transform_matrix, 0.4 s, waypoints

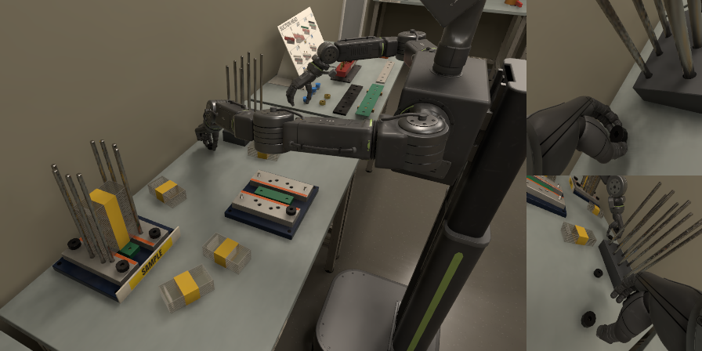R 497 -310 88, 0 0 -100, 78 63 0, 45, tips 13 11 105, 17 69 105, 3 69 105, -11 69 102, -23 71 91. L 698 15 24, 1 0 -100, -88 47 0, 21, tips 12 -22 104, 20 -55 105, 5 -55 105, -8 -33 50, -18 -33 45. Base. Camera 103 882 691, 33 -72 -61, -91 -42 1
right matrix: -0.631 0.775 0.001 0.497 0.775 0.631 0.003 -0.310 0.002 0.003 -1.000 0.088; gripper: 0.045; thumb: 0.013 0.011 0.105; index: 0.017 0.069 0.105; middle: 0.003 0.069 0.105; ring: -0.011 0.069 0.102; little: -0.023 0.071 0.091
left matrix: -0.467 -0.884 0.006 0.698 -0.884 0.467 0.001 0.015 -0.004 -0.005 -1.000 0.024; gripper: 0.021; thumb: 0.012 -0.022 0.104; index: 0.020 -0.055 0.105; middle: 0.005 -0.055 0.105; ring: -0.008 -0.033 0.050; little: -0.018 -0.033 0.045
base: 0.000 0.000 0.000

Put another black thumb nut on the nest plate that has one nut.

right matrix: -0.631 0.775 0.002 0.497 0.775 0.631 0.002 -0.310 0.000 0.003 -1.000 0.088; thumb: 0.013 0.010 0.105; middle: 0.003 0.068 0.105; ring: -0.011 0.070 0.102
left matrix: -0.384 -0.923 0.006 0.681 -0.923 0.384 0.004 0.033 -0.006 -0.004 -1.000 0.065; gripper: 0.006; thumb: 0.014 -0.038 0.099; index: 0.019 -0.046 0.103; middle: 0.004 -0.047 0.102; ring: -0.008 -0.034 0.048; little: -0.018 -0.034 0.043
